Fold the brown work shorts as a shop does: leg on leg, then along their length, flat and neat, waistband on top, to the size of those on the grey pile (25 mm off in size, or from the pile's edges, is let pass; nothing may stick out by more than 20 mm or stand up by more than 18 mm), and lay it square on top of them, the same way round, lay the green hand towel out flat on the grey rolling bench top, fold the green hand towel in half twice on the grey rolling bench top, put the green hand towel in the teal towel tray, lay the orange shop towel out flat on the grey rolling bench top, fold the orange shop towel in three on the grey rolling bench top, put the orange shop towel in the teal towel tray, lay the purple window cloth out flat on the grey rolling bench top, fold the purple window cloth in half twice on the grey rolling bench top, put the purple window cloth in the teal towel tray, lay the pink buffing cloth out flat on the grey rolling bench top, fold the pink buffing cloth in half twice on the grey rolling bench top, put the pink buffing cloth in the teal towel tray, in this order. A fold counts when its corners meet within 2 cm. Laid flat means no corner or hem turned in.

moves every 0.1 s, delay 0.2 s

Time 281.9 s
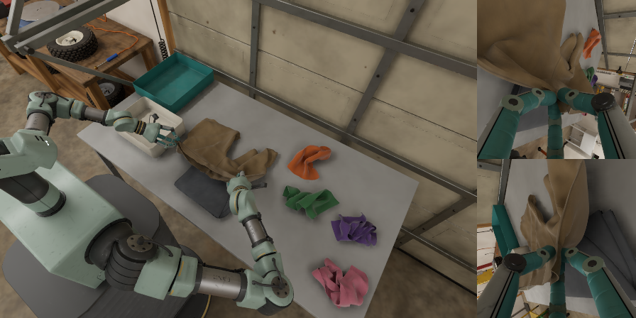C557 R499745383490566574467568435001t500490648i504505648m495506647e524700271 L428746433582557499550428549001t500510645i505494643m495494643e315684427

R491513485498497502500 L490514484
R495507491 L494508491
R498502496 L497503495
hold
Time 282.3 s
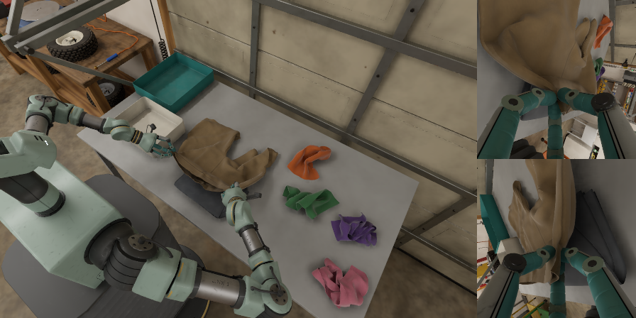C557 R494752376485568571467565431001t500490648i504505648m495506647e523700267 L424754426581558494553430549001t500510645i505494643m495494643e314686426

L499499498500500501500
hold
L500498499
hold
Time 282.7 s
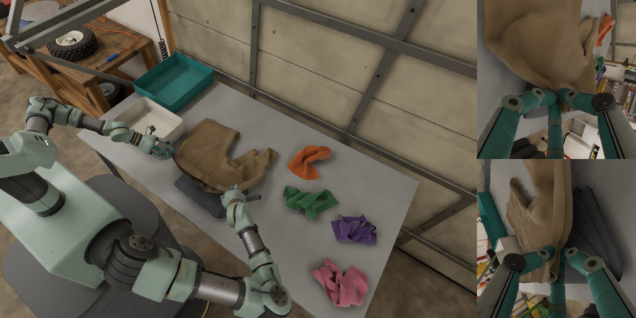C557 R494753376485568571467565431001t500490648i504505648m495506647e523700267 L423754425581558494553431549001t500510645i505494643m495494643e314686426

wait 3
R499498500
R500499501
hold
hold
R499498499
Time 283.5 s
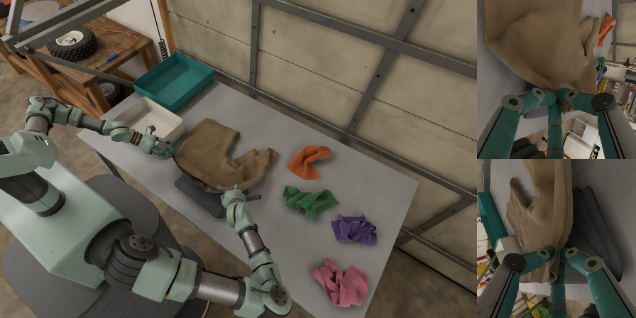C557 R494753376485568571467565431001t500490648i504505648m495506647e523700268 L424754425581559494554431549001t500510645i505494643m495494643e314686426

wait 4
R497502497 L498501496500501500500
R495505494499499500500 L496504493
R492510489498499501500 L493507489499502501500
R490514486497498501500 L491510485499502501500
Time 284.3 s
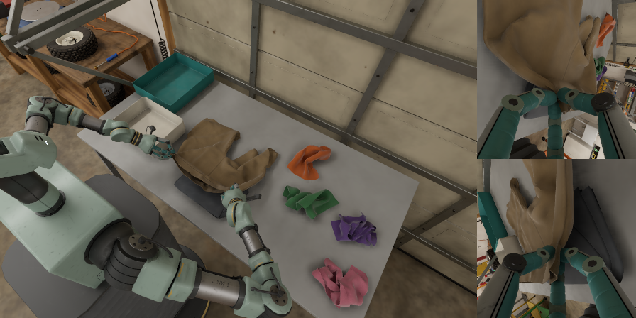C557 R494753376485568571467565431001t500490648i504505648m495506647e523700267 L423754425581559494554431548001t500510645i505494643m495494643e314686426

R488517482497498501500 L489513482499503502500
R486518481497497501500 L487517478499504502500
R485518479496497501500 L485518478499504503500
R484518480496496501500 L484518477499504503500e498505498
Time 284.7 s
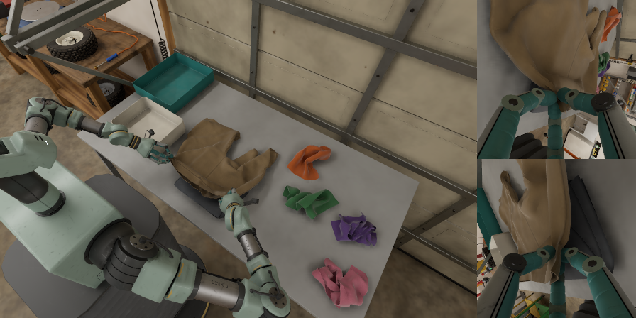C557 R490759371482571569468562428001t500490648i504505648m495506647e521701265 L420759420580560491556432547001t500510645i505494643m495494643e312688425

R484517479496496500500 L485518479500504503500
R484516478496496500500 L486518479501505502500
R484515478496496499500e498500495 L486518480501505502500
R485514479496496499500 L486518481502505502500
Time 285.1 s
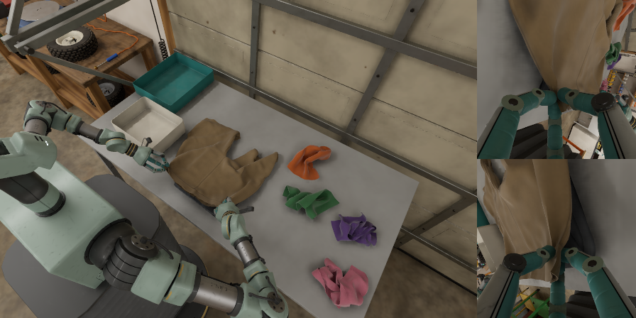C557 R485765364479573565471558424001t500490648i504505648m495506647e520702262 L415765413577562487561435545001t500510645i505494643m495494643e311690424

R486513482496496499500 L487518482502505503500
R489512484496496499500 L488518483502504503500
R492509488497496499500 L490514487501503502500
R494506490 L492510491501503501500
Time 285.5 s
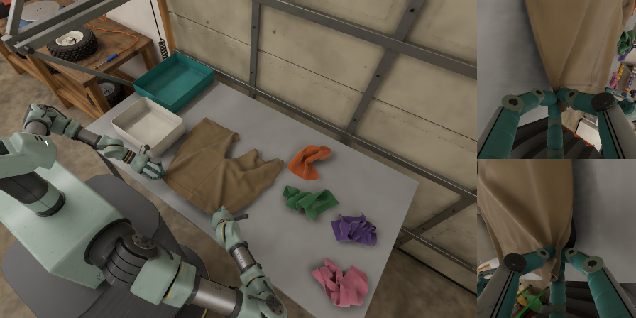C557 R480771356477577559476554420001t500490648i504505648m495506647e519703260 L410773406574565483566436540001t500510645i505494643m495494643e310694422

L495505494
L498501497
R499499499
hold
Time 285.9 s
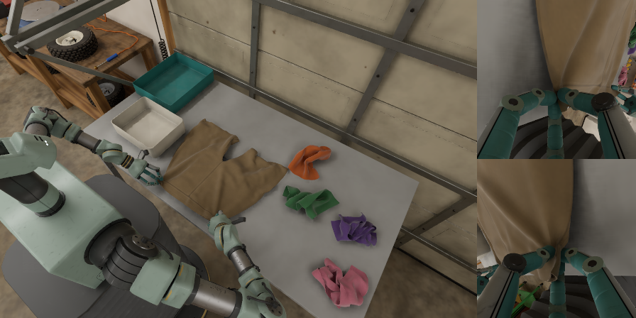C557 R478774353476579557478553418001t500490648i504505648m495506647e519703259 L408777403572566481568436537001t500510645i505494643m495494643e310695421

hold
hold
hold
L500499499
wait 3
Rt500514492i486489489m514489490
Rt500499497i501498496m499498496
Rt500482499i519508499m482508499
Rt500477499i525512500m476511500
Rt500478500i524512501m477512501
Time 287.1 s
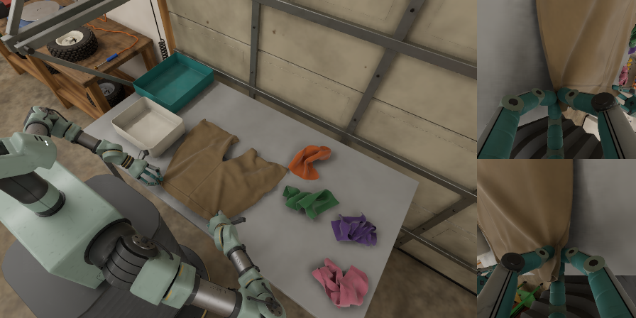C557 R478774353476579557478553418006t500485647i507505645m492506645e519703259 L408777403572566481568437537001t500510645i505494643m495494643e310695421

Rt500490499i513507500m487507500
Rt500497500m495503500
Rt500501500i501501500
hold
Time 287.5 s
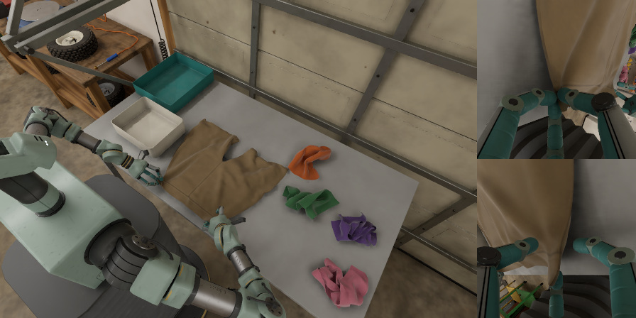C557 R478774353476579557478553418053t500466646i529517646m470517646e519703259 L408777403572566481568437537001t500510645i505494643m495494643e310695421

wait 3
R500497498
R500495495
R501491492
R502487489
R507482485
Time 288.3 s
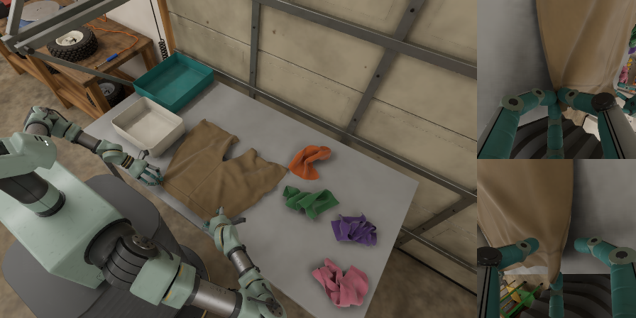C557 R478773352476579557478553418052t500466646i530517646m470517646e519702258 L408777403572566481568437537001t500510645i505494643m495494643e310695421

R513477480
R520473476
R526471472
R531470470
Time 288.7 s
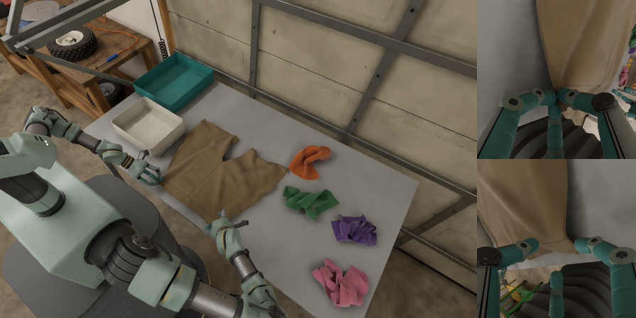C557 R483765346476579557478553418052t500466646i529517646m470517646e521692252 L408777403572566481568437537001t500510645i505494643m495494643e310695421

R533469469
R531472473499504501500
R527477478498510503500
R523481482497515505500
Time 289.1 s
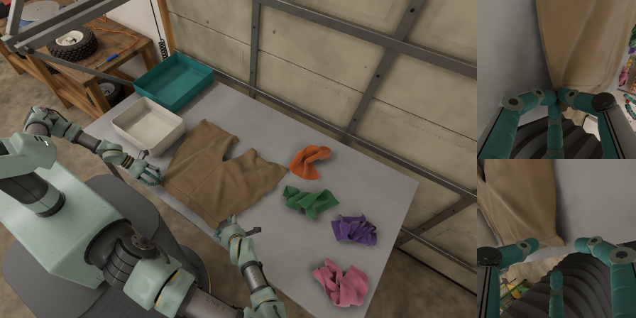C557 R495755335476579557477552418052t500466646i529517646m470517646e521674241 L408777403572566481568437537001t500510645i505494643m495494643e310695421

R522483483497518506500
R521482484497519506500
R521482484497519506500
R520481485497519506500
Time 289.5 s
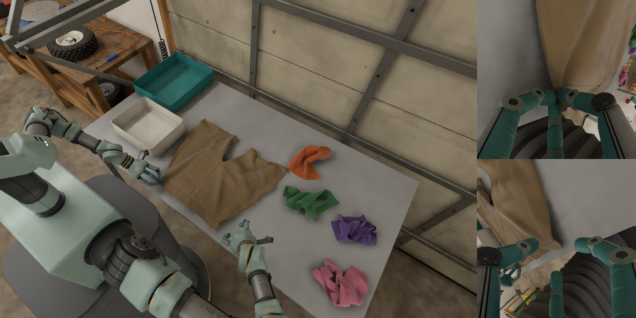C557 R504748329483580558457547423052t500466646i529517646m470517646e518664235 L408777403572566481568437537001t500510645i505494643m495494643e310695421

R520481485497519505500
R520481485496519505500
R520482484496519505500e489484487
R520483484496519506500
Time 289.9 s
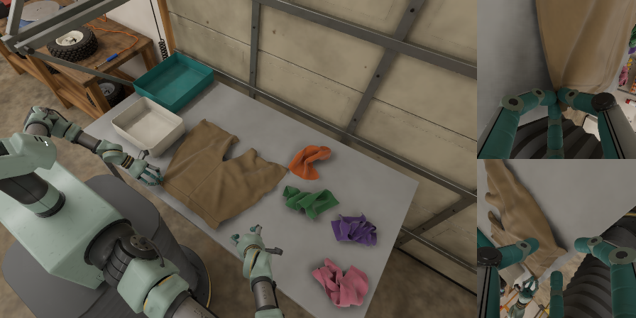C557 R512742324492581558437540434052t500466646i529517646m470517646e514656230 L408777403572566481568437537001t500510645i505494643m495494643e310695421

R520484485497519506500
R520484486497519506500
R520484487497519505500
R520484487496519505500
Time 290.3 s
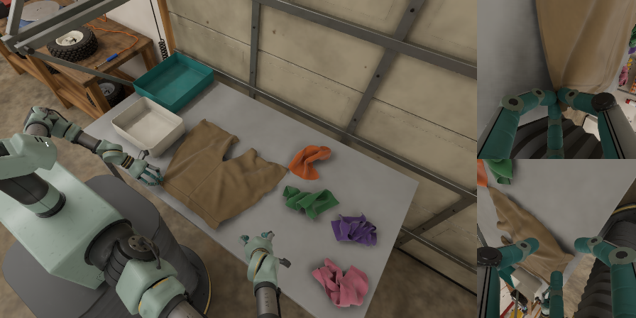C557 R519737319498583556422533448052t500466646i529517646m470517646e511652227 L408777403572566481568437537001t500510645i505494643m495494643e310695421

R520485488496518505500
R520486488496518506500
R519487489497519506500
R518487490497519505500
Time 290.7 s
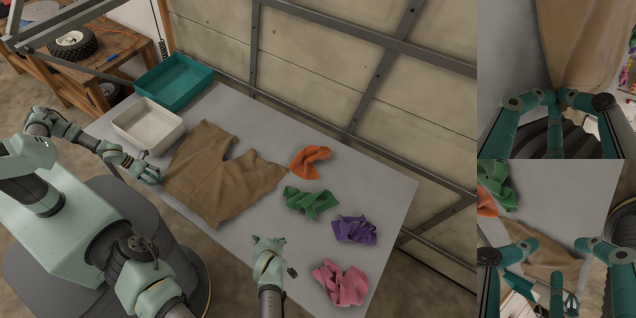C557 R527732314505586551409525466052t500466646i529517646m470517646e508648224 L408777403572566481568437537001t500510645i505494643m495494643e310695421

R518486491497519505500
R518486492496519505500
R518486492496519506500
R517487493496519506500
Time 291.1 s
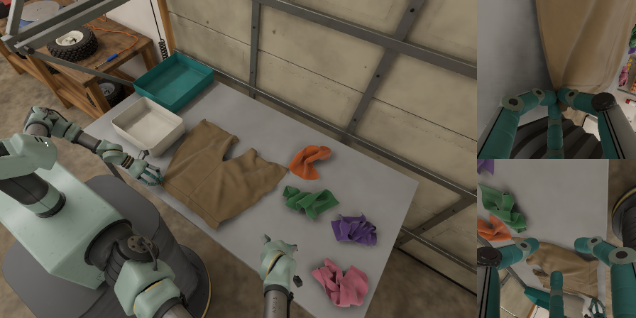C557 R535727310511589545402517491052t500466646i529517646m470517646e507646223 L408777403572566481568437537001t500510645i505494643m495494643e310695421

R517488493497519506500
R517489494497519505500
R517489495497519505500
R517489496496518505500
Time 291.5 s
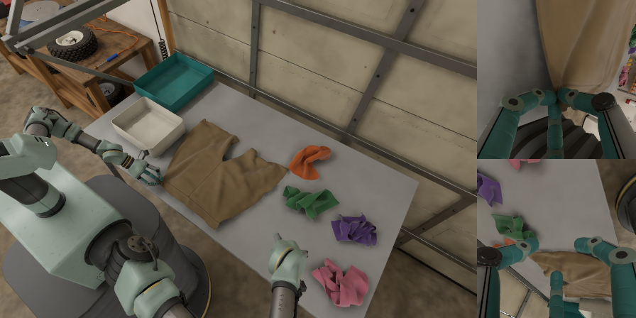C557 R542723308514592537402509515052t500466646i529517646m470517646e508646224 L408777403572566481568437537001t500510645i505494643m495494643e310695421

R516490496496518505500
R515491497496519505500
R515491497497519506500
R516490497497519506500
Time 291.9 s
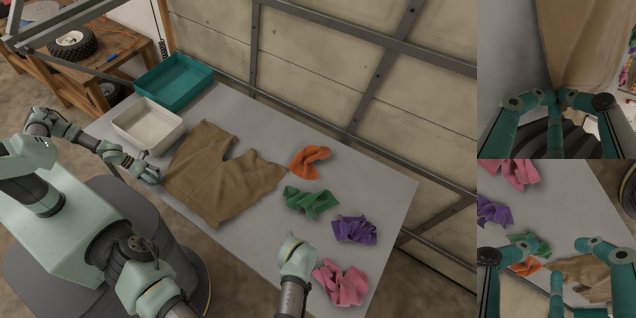C557 R548720307516594529407504537052t500466646i529517646m470517646e510648227 L408777403572566481568437537001t500510645i505494643m495494643e310695421

R515491497496519506500
R514492499496519505500
R514492501496519505500
R514492502496519505500
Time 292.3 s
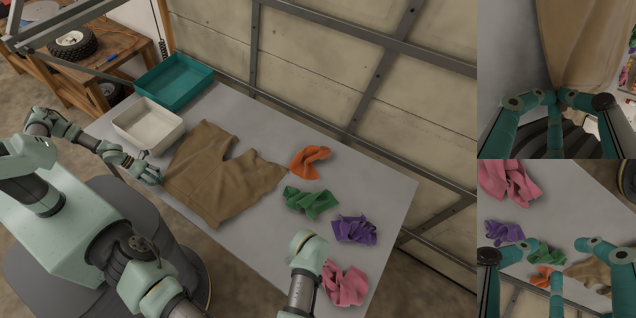C557 R554717306515597521419499558052t500466646i529517646m470517646e514652231 L408777403572566481568437537001t500510645i505494643m495494643e310695421

R513493503496518505500
R512494505496518505500
R512494506497519505500
R511495506497519505500e515528527
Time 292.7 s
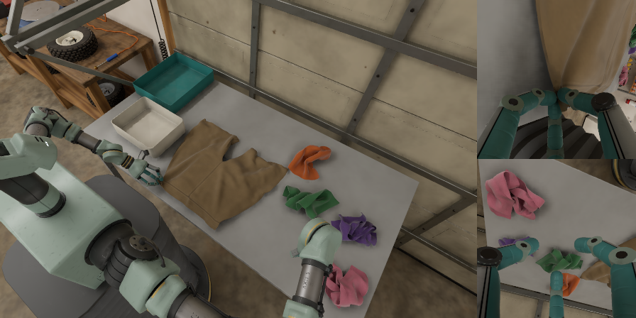C557 R560715307512598513435498576052t500466646i529517646m470517646e519661237 L408777403572566481568437537001t500510645i505494643m495494643e310695421

R511496506496519505500
R510496506496519506500
R510497507496519506500
R509497507497518505500
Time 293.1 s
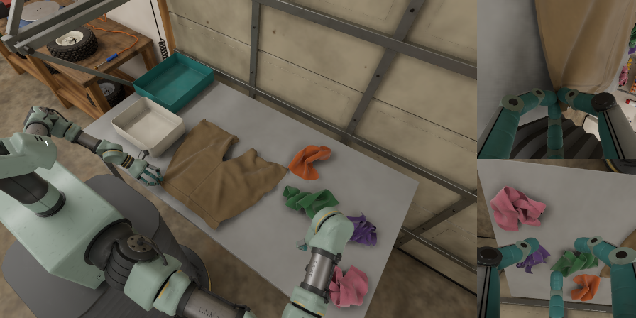C557 R564714309508599507455497589052t500466646i529517646m470517646e524670246 L408777403572566481568437537001t500510645i505494643m495494643e310695421

R509498508497517504500
R507498507497514504500e508501523
R504499507497511503500
R502498505498507502500
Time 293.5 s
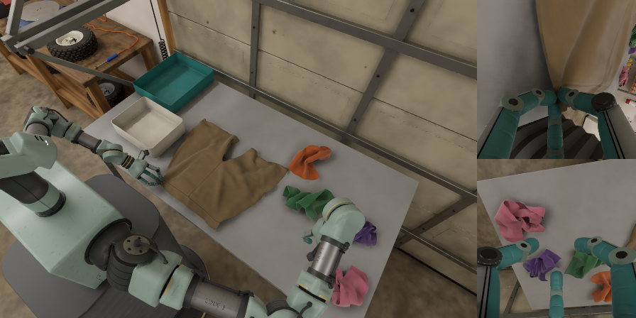C557 R568713312502600502476499597052t500466646i529517646m470517646e527673256 L408777403572566481568437537001t500510645i505494643m495494643e310695421

hold
hold
R498498499
hold
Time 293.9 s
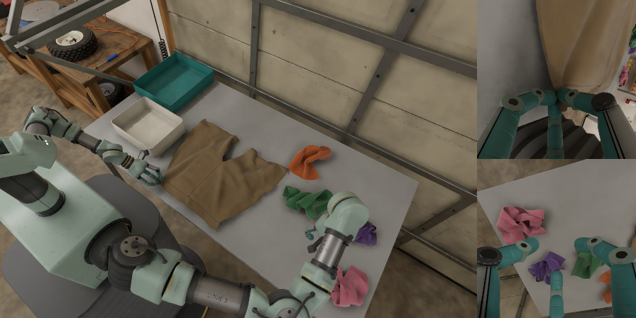C557 R569713314500600500482500598052t500466646i529517646m470517646e528672259 L408777403572566481568437537001t500510645i505494643m495494643e310695421

hold
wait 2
R499500499e501500501 Le501501501
R499503499e501503501 Le500502502
R499506499 L499498499
